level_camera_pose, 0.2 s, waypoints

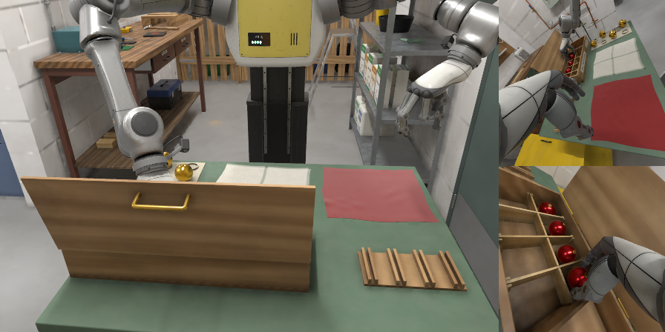R -157 485 594, -5 100 -7, 52 -3 -85, 29, tips 13 18 134, 17 78 136, 7 49 68, -11 46 60. L 369 337 805, 0 100 0, 93 1 36, 68, tips 12 -9 134, 26 -93 136, 7 -93 135, -11 -44 71. Base. Camera 539, -1 47 88, 100 3 0
R461621398495600493552497415029t500500500i500500500m500500500r500500500 L592584451500600500593501536068t500500500i500500500m500500500r500500500 B500500500

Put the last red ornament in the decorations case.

R461622399495600493552497415014t499512498i501488498 L592584451500600500593500536068
